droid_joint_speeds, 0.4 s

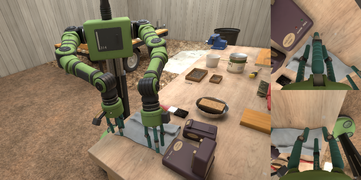R joints 82 1 -97 49 -91 73 56, 592 13 32, 8 9 -99, -15 -98 -10, 43. L joints 82 10 -98 35 81 -60 56, 708 154 35, 36 4 -93, 41 -90 12, 43. Torso joints 775. Camera 1127 65 529, -87 6 -50, 11 99 -8

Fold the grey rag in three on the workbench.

[-0.04, -0.03, -0.01, -0.08, -0.01, -0.03, -0.04, 0.58, -0.06, -0.08, 0.03, -0.17, 0.00, 0.05, -0.09, 0.58, 0.000]
